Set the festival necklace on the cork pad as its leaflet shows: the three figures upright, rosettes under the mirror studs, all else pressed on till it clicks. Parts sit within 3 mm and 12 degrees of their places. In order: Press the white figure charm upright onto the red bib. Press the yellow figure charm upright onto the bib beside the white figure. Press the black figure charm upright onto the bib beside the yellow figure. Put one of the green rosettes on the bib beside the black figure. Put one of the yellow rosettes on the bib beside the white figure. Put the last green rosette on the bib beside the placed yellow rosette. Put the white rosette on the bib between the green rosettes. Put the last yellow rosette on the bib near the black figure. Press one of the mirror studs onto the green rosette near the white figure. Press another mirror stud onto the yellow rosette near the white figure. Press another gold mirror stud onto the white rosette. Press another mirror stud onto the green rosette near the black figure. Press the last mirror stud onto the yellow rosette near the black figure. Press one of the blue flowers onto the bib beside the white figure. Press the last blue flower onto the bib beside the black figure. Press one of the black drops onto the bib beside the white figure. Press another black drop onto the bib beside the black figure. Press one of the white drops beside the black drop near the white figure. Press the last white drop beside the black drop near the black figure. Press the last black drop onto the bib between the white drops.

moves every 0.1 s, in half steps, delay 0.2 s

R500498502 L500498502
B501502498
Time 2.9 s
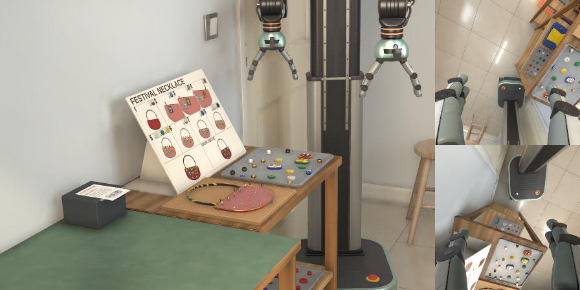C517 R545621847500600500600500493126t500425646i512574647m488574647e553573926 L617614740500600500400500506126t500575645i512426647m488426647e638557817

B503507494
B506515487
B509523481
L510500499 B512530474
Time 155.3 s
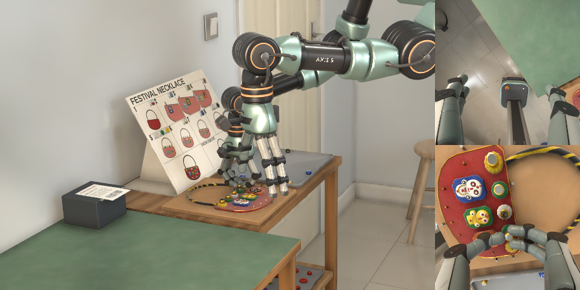C517 R512667707500600500419500559003t500488630i512508631m488509631e584583730 L518614576500600500459500591126t500575645i512426647m488426647e594561599

R502500500
hold
hold
Rt500501500m500499499
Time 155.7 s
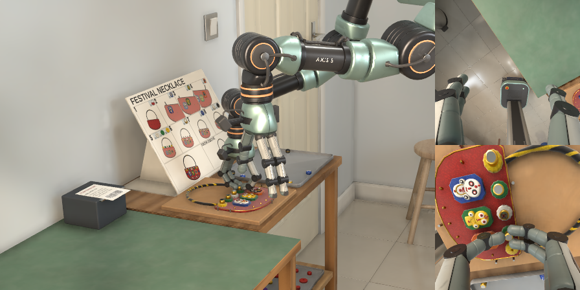C517 R512669707500600500419500559003t500488630i512508631m488509631e584583729 L518614576500600500459500591126t500575645i512426647m488426647e594561599

Rt500499500i500499500m500499500
Rt500498500i500502500m500502500
Rt500497500i500503500m500503500
Rt500496500i500505500m500504500
Rt500497500
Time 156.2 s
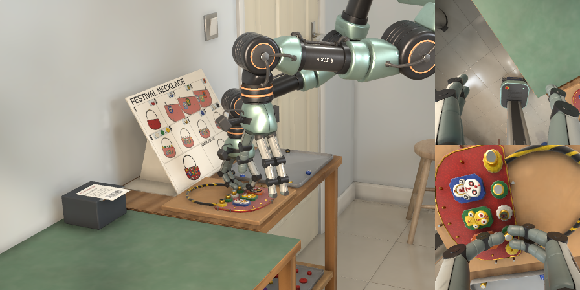C517 R512669707500600500419500559005t500487630i512508631m488510631e584583729 L518614576500600500459500591126t500575645i512426647m488426647e594561599

Rt500499500i500504500m500502500
hold
R504492498m500501500
R504482498
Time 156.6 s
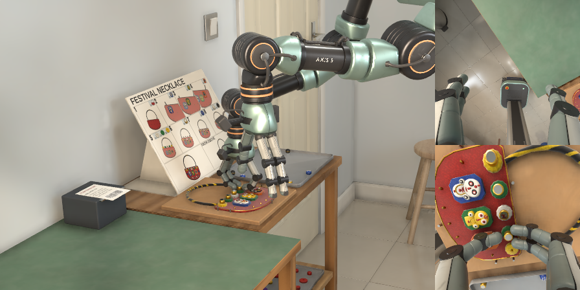C517 R512669707500600500419500559013t500483630i512513631m488513631e584583729 L518614576500600500459500591126t500575645i512426647m488426647e594561599

R496480504502500502500
R485488513504500504500
R483498513504500504500
R490508507
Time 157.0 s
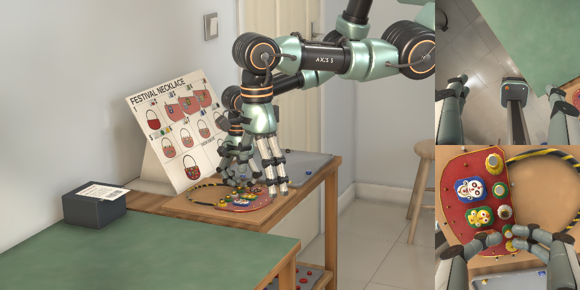C517 R512666707499600500419499559013t500484630i512514631m488514631e584583730 L518614576500600500459500591126t500575645i512426647m488426647e594561599

R498508500500500502500
R504504500
hold
Rt500500501
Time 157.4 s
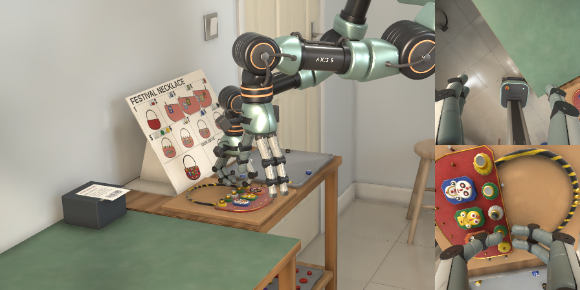C517 R509667709498600502419497558013t500484629i512514631m488514631e582582730 L518614576500600500459500591126t500575645i512426647m488426647e594561599

hold
R502496500t500491501i500508500m500509500
R502486500t500480501i500517500m500517500
R502474500t500471506i500524510m500524510
R504468500t500476514i500527516m500527516
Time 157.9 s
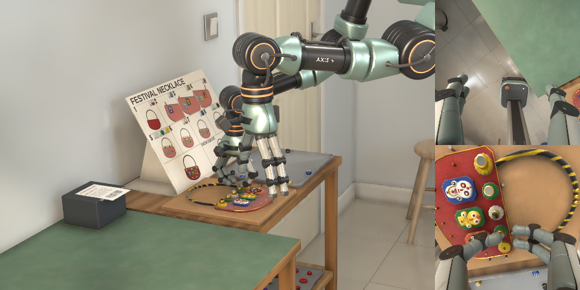C517 R509667708497600502419497558020t500481630i512518631m488518631e583582730 L518614576500600500459500591126t500575645i512426647m488426647e594561599

R508468506t500475514i500528514m500528514
R517472515500502502500t500478509i500523506m500523506
R532482534502504504500t500474503i500526501m500526501
R547490556504508506500t500484502i500519500m500518500
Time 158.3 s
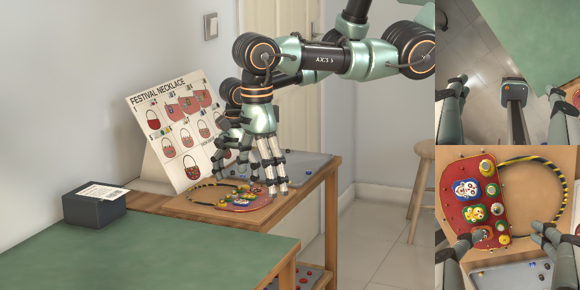C517 R510661709497600502419496559085t500448644i512551646m488551646e584582732 L518614576500600500459500591126t500575645i512426647m488426647e594561599

R564496573506510506500t500491501i500513500m500513500
R573498584506510508500t500495500
R573502584506510508500
R568506580506510508500
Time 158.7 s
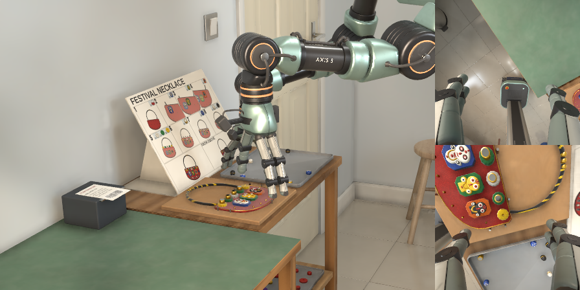C517 R520659721493600506423491563126t500428646i512573647m488573647e594581744 L518614576500600500459500591126t500575645i512426647m488426647e594561599

R553508561504508506500
R538510542502506504500
R523508525502504502500
hold
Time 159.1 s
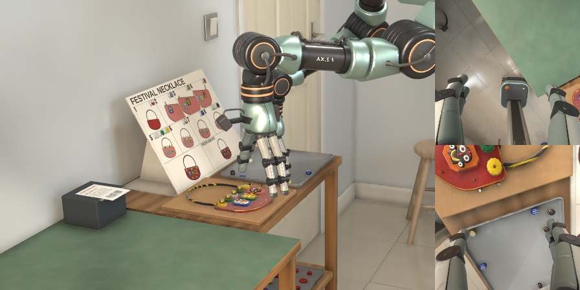C517 R532661737489599510428485567126t500425646i512574647m488574647e605574760 L518614576500600500459500591126t500575645i512426647m488426647e594561599

R504498502
hold
hold
hold
hold
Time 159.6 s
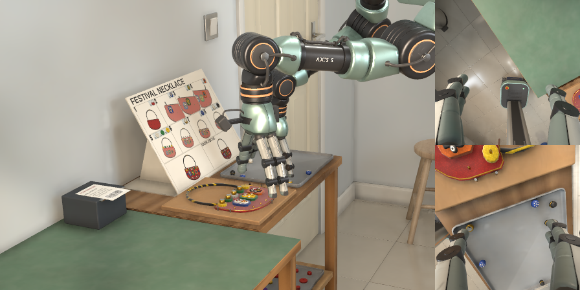C517 R534662739488599511428484568126t500425646i512574647m488574647e607572763 L518614576500600500459500591126t500575645i512426647m488426647e594560599

hold
R502508498
R504516498
R504518498
R504512498
R502506498
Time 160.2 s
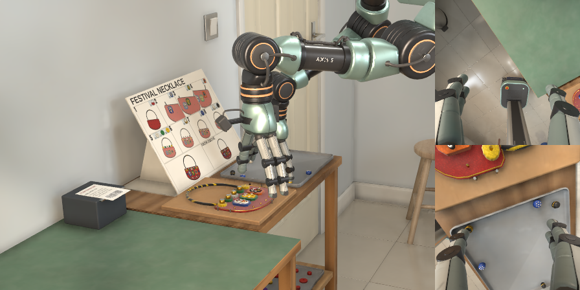C517 R534664739489599511428484568126t500425646i512574647m488574647e607573761 L518614576500600500459500591126t500575645i512426647m488426647e594561599

hold
R500500506
R499500512
R495500518t500501500
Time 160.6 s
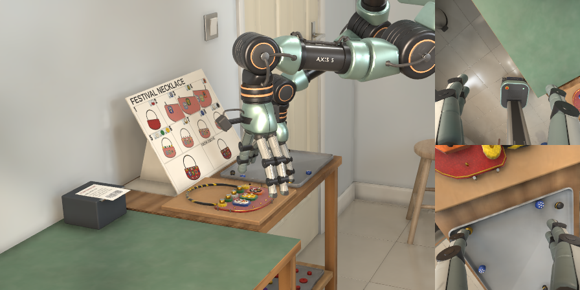C517 R534665739489599510428485568126t500425646i512574647m488574647e607573760 L518614576500600500459500591126t500575645i512426647m488426647e594560599

R491500523
R491500521
R495500514t500503501
R498498508
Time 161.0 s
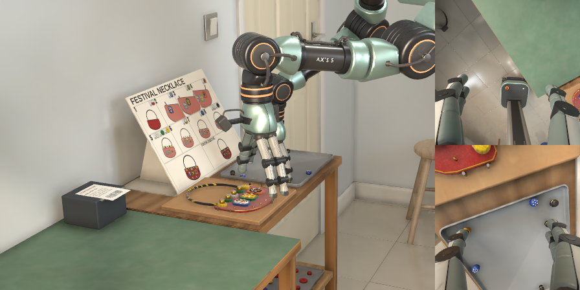C517 R532665742489599510428485568126t500423645i512574647m488574647e606572762 L518614576500600500459500591126t500575645i512426647m488426647e594560599

hold
R502492500t500504502
R502486498
R502488498t500502501
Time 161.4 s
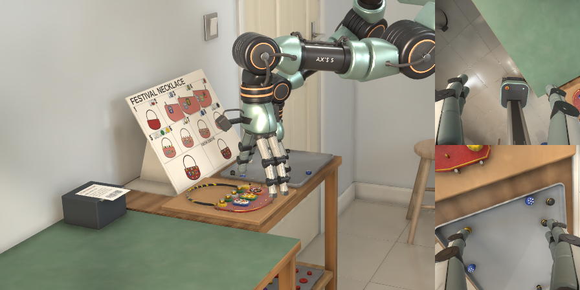C517 R532665744489599510428485568126t500424645i512574647m488574647e605571763 L518614576500600500459500591126t500575645i512426647m488426647e594561599

Rt500499500
Rt500498499
hold
R504496498t500503500i500496500m500496500
R508498496500500498500t500512500i500488500m500488500
R514498491498500498500
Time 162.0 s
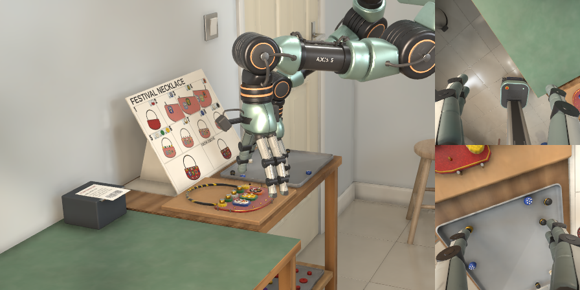C517 R532664744489599511428484568126t500426646i512574647m488574647e605571764 L518614576500600500459500591126t500575645i512426647m488426647e594561599

R521498481496498496500t500510499i500490499m500490499
R531498474494498492500t500507499i500490499m500490499
R536500468491498490500t500506500i500489500m500489500
R538500464491498490500t500505500i500488500m500488500
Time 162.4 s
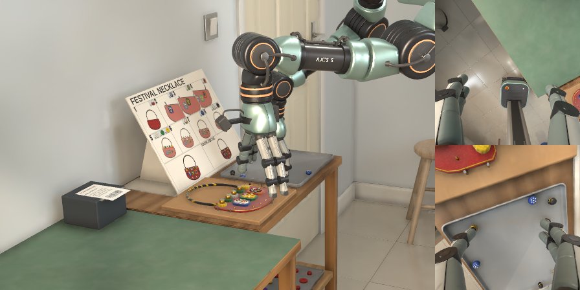C517 R534664742490599509428486568107t500438646i512561647m488562647e606571764 L518614576500600500459500591126t500575645i512426647m488426647e594561599

R538506464491496490500t500506500i500488498m500488498
R534512470492496492500t500507500i500488495m500488495
R527516479494498494500t500508500i500487489m500487489
R517514485496500496500t500509499i500487486m500487486
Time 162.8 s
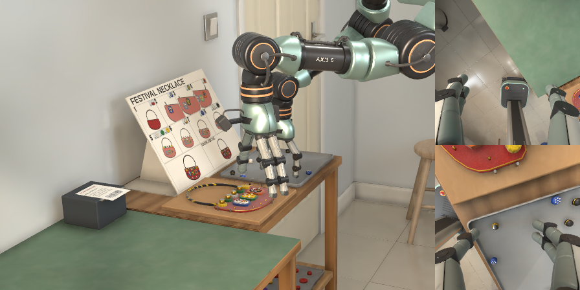C517 R541665735497600503426495567086t500445646i512548646m488548646e609572762 L518614576500600500459500591126t500575645i512426647m488426647e594561599

R510508491t500509496i500489489m500489489
Rt500509492i500490494m500490494
Rt500509489i500491498m500491498
Rt500512487i500487499m500487499
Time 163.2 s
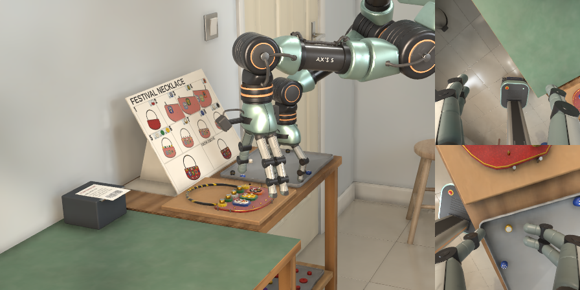C517 R545668731500600500425500566059t500455645i512531633m488531633e611574759 L518614576500600500459500591126t500575645i512426647m488426647e594561599

Rt500510491
Rt500508495i500495500m500495500
Rt500506499i500497500m500497500
Rt500506500
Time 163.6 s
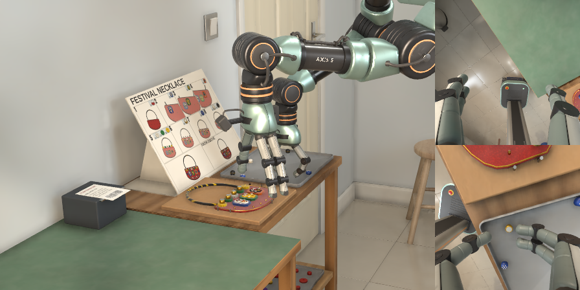C517 R545668731500600500425500566033t500469631i512519630m488519631e611574759 L518614576500600500459500591126t500575645i512426647m488426647e594561599

Rt500508500
Rt500507500m500499500
Rt500506500
Rt500505500
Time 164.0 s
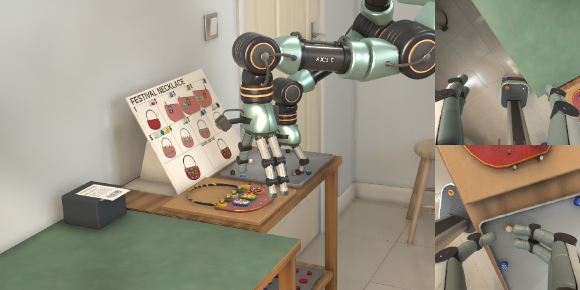C517 R545668731500600500425500566023t500476630i512516630m488516630e611574759 L518614576500600500459500591126t500575645i512426647m488426647e594561599

Rt500501499i500498500m500498500
R502502498i500499500m500499500
R500514498t500501499i500498499m500498499
R500524498t500502500i500501500m500501500
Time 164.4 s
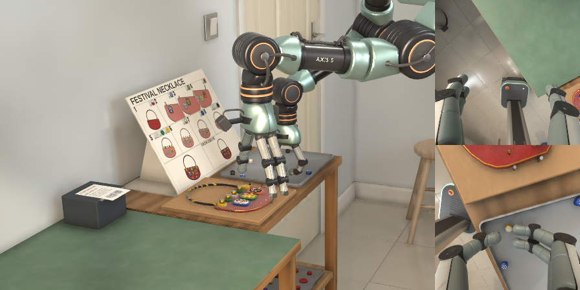C517 R545668731500600500425500566016t500482630i512515630m488515630e611574760 L518614576500600500459500591126t500575645i512426647m488426647e594561599

R502524498
R502518498t500501501
R502512500
hold
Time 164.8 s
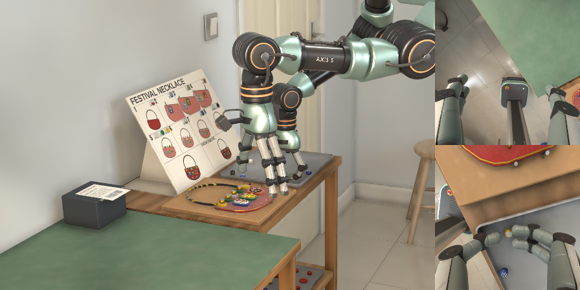C517 R545672731500600500425500567014t500483629i512515630m488515630e610576757 L518614576500600500459500591126t500575645i512426647m488426647e594561599

R502502500
hold
hold
Rt500503500i500498500m500498500
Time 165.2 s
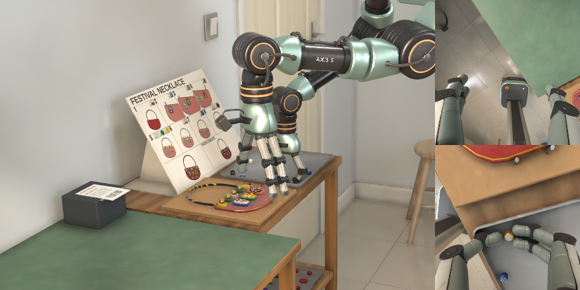C517 R545674731500600500425500566015t500484630i512515630m488515630e610576755 L518614576500600500459500591126t500575645i512426647m488426647e594561599

Rt500505500i500495500m500495500
hold
Rt500504500i500495500m500495500
Rt500501500i500495500m500495500
Rt500499500i500500501m500499500
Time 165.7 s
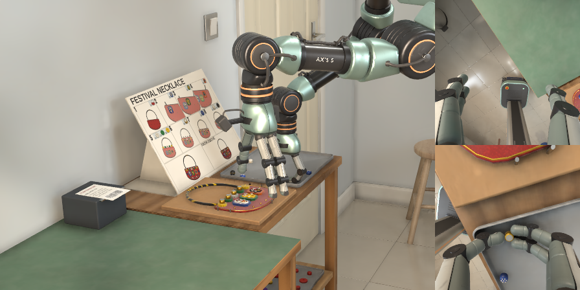C517 R545674731500600500425500566007t500488629i512512630m488512630e610576755 L518614576500600500459500591126t500575645i512426647m488426647e594561599

Rt500500499i500500499m500499499
R502494498m500500499
R502488498t500503499i500499499m500498499
R502482500
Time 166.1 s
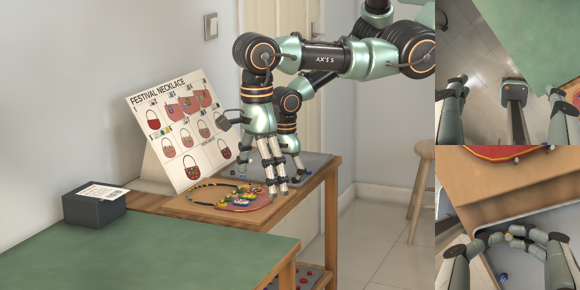C517 R545674731500600500425500566006t500487630i512510631m488510631e610576755 L518614576500600500459500591126t500575645i512426647m488426647e594561599

R504476500
R504480500
hold
hold
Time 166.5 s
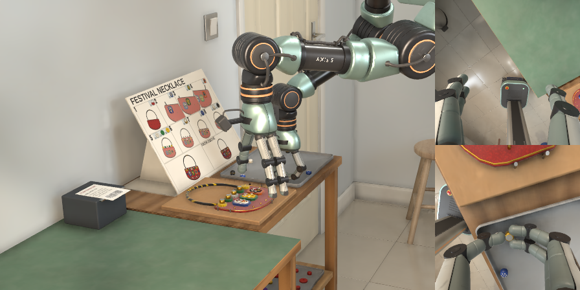C517 R545671731500600500425500566005t500488629i512510630m488510631e610575757 L518614576500600500459500591126t500575645i512426647m488426647e594561599

hold
R502486500
R498474498500498500500
R483470489500494500500
R465474476500490500500
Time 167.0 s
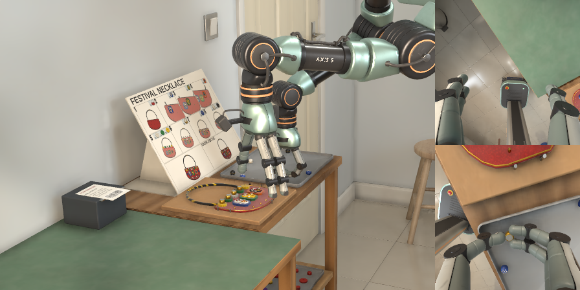C517 R545669731500600500425500567005t500488629i512510630m488510631e611574758 L518614576500600500459500591126t500575645i512426647m488426647e594561599

R440482461500486500500
R419492450500482500500
R409498445500478500500
R411500445500478500500
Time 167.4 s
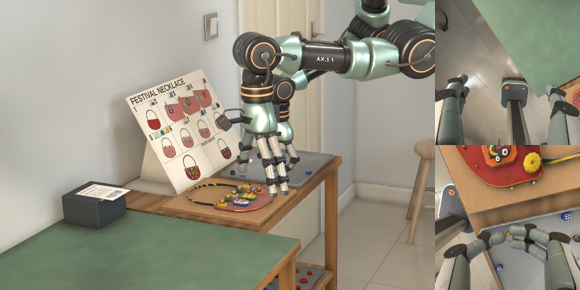C517 R537664727500600500421500561004t500488629i512510630m488510631e606576756 L518614576500600500459500591126t500575645i512426647m488426647e594560599

R434500458502484500500
R456500472502488500500
R479502485500492502500
R490504493
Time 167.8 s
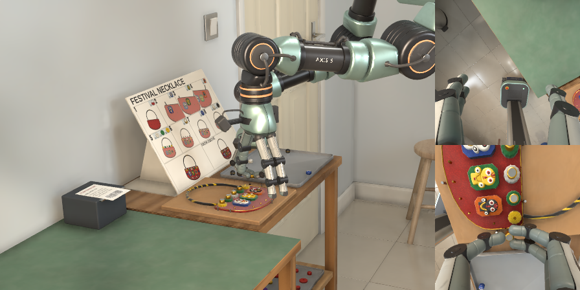C517 R520665716501600500413501550004t500488629i512510630m488510631e592582741 L518614576500600500459500591126t500575645i512426647m488426647e594561599

R498506496
R500504498
R502504500
R502504500
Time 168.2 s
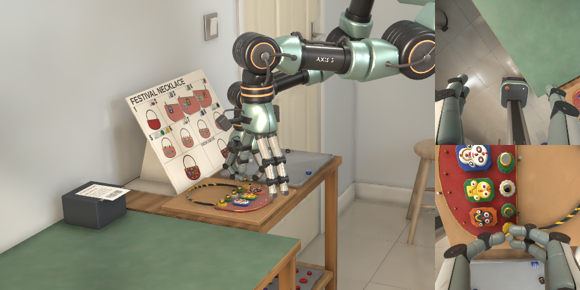C517 R516666714500600500412500547004t500488629i512510630m488510631e588582737 L518614576500600500459500591126t500575645i512426647m488426647e594561599

hold
hold
R502498500
hold
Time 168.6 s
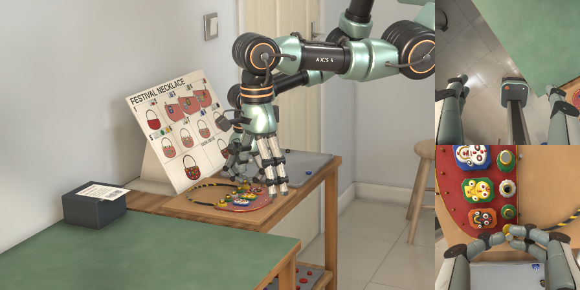C517 R516667714500600500412500547004t500488629i512510630m488510631e588582737 L518614576500600500459500591126t500575645i512426647m488426647e594561599

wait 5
R502498500
R502500500
R500504500
R502506500
hold
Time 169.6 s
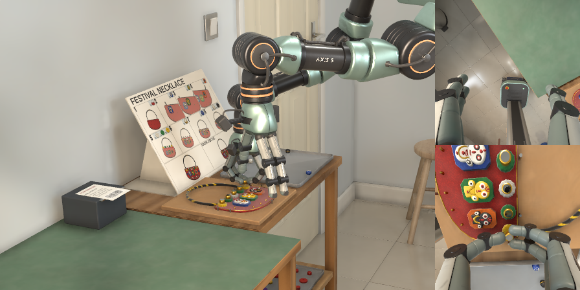C517 R516668714500600500412500547004t500488629i512510630m488510631e588582737 L518614576500600500459500591126t500575645i512426647m488426647e594561599

R504500500
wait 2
Rt500501499m500499499
Rt500499500i500499500m500499500
Rt500498500i500502500m500502500
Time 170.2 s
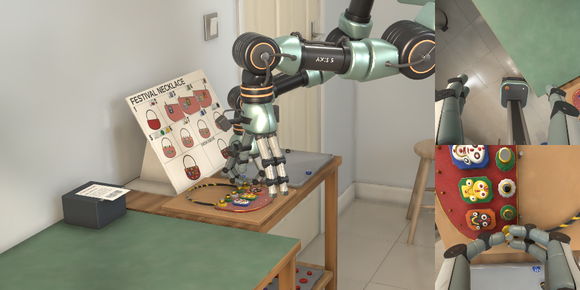C517 R516669714500600500412500547004t500488629i512510630m488510631e588582736 L518614576500600500459500591126t500575645i512426647m488426647e594561599

Rt500497500i500503500m500503500
Rt500497500i500504500m500504500
Rt500498500
hold
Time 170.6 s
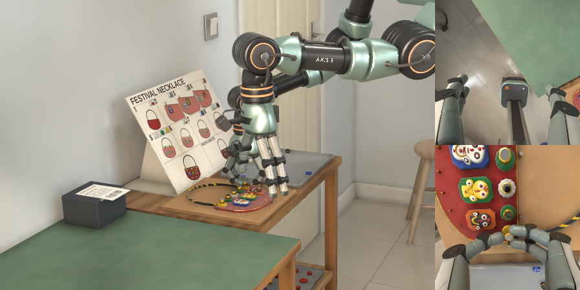C517 R516669714500600500412500547009t500486630i512512630m488512631e588582736 L518614576500600500459500591126t500575645i512426647m488426647e594561599

hold
R502492500
R502482500
R494480502502500502500
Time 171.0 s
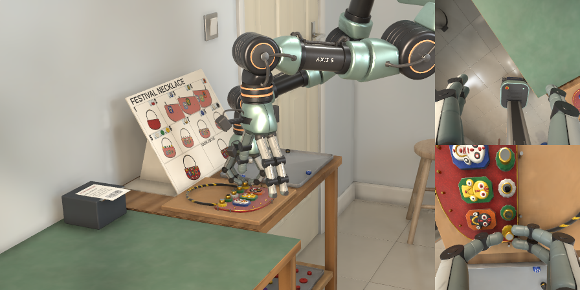C517 R516668714500600500412500547012t500485629i512514630m488514631e588582736 L518614576500600500459500591126t500575645i512426647m488426647e594561599

R482486509502500506500
R480498509502500506500
R488508507
R498510500
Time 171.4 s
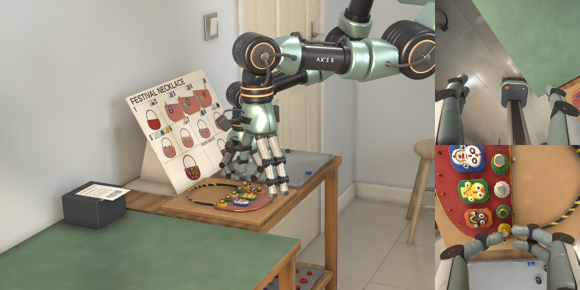C517 R514666715497600501412497547012t500485629i512514630m488514631e588582737 L518614576500600500459500591126t500575645i512426647m488426647e594561599

hold
hold
Rt500499501
hold
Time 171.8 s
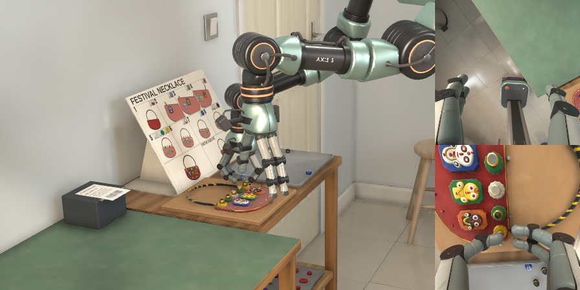C517 R513667716497600501412497547012t500485629i512514630m488514631e586582737 L518614576500600500459500591126t500575645i512426647m488426647e594561599

R502494500t500489503i500508500m500508500
R502484500t500479502i500517500m500517500
R504474500t500471506i500524510m500524509
R504468500t500478513i500526516m500526516
R508468506t500478513i500526513m500526513
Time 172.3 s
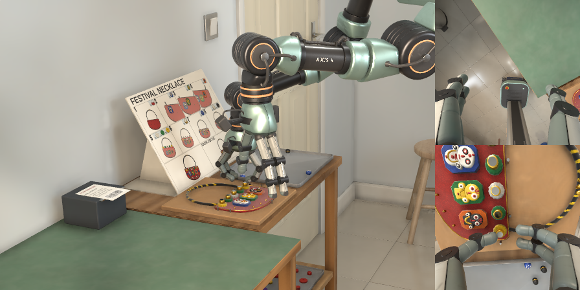C517 R512665716497600501412497547035t500472631i512524631m488524631e587582737 L518614576500600500459500591126t500575645i512426647m488426647e594561599

R517472515502498502500t500477509i500527507m500527507
R532482532t500474504i500527502m500527502
R549492551502498504500t500480501i500517501m500517501
R564496569502496506500i500511500m500511500
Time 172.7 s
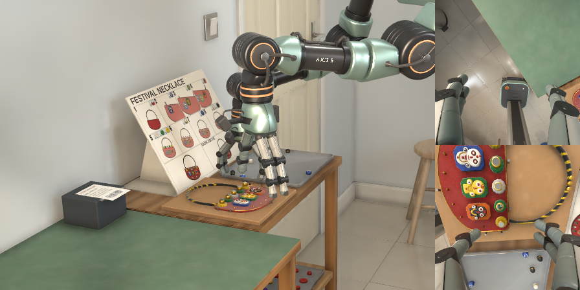C517 R514660718496600502411495546098t500442645i512557647m488558647e589581741 L518614576500600500459500591126t500575645i512426647m488426647e594561599

R574498578502494508500t500495500i500505500m500504500
R579498582502494508500t500498500
R579498584502496508500
R574500580502496506500
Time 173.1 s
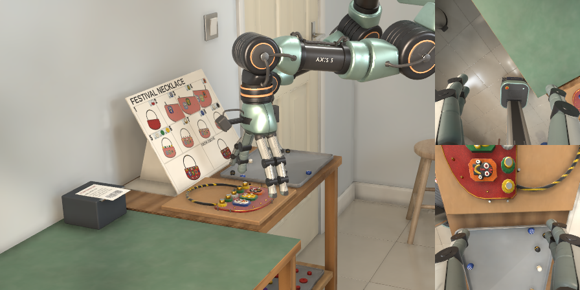C517 R528659733492600504410491543126t500425646i512574647m488574647e600575757 L518614576500600500459500591126t500575645i512426647m488426647e594561599

R570506574504496506500
R555510557502496506500
R540510540
R525508525
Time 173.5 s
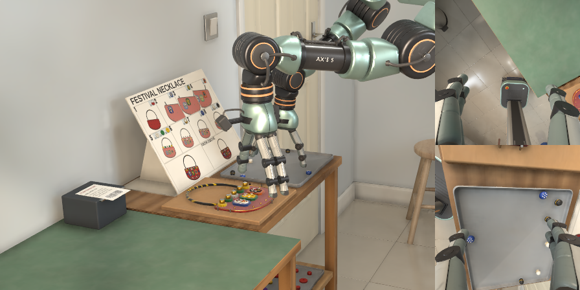C517 R542660749487599506409486540126t500425645i512574647m488574647e609561775 L518614576500600500459500591126t500575645i512426647m488426647e594560599

hold
hold
hold
hold
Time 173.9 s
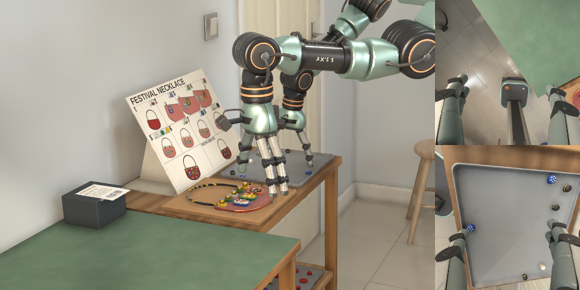C517 R546662753486599506409485539126t500425645i512574647m488574647e611556779 L518614576500600500459500591126t500575645i512426647m488426647e594560599

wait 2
R504506500
R504516500
R504518500
R502512498
hold
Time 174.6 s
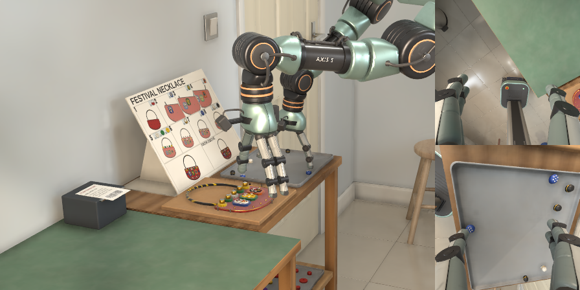C517 R546664753486599506409485539126t500425645i512574647m488574647e612558777 L518614576500600500459500591126t500575645i512426647m488426647e594560599

R502500500
R500500502
R494500504502500502500
R492498506
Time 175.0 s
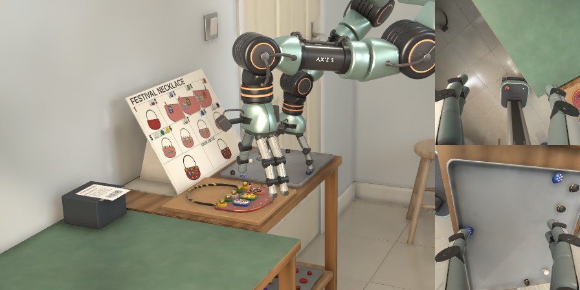C517 R546665753486599505409485539126t500424645i512574647m488574647e612559776 L518614576500600500459500591126t500575645i512426647m488426647e594560599

R492498506t500502501
hold
R498498502t500503501
R500492502
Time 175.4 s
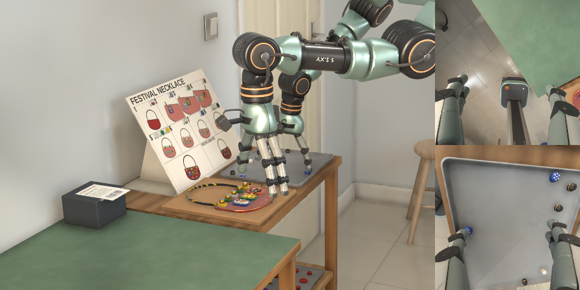C517 R545665754486599506409485539126t500423645i512574647m488574647e611559776 L518614576500600500459500591126t500575645i512426647m488426647e594560599

R502488500
R504490498
R504494498t500499500
hold
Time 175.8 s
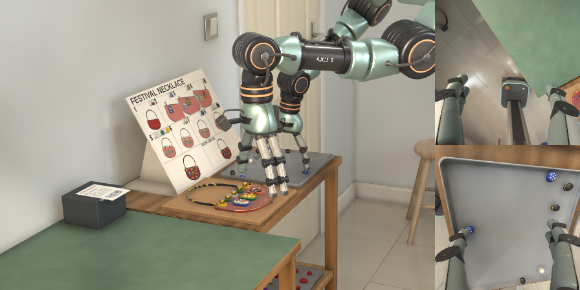C517 R544664755486599506409484539126t500426646i512574647m488574647e611559777 L518614576500600500459500591126t500575645i512426647m488426647e594560599

hold
R506498498500490498500t500504500i500495500m500496500
R512498495498478498500t500512500i500488500m500488500
R522498493498462496500
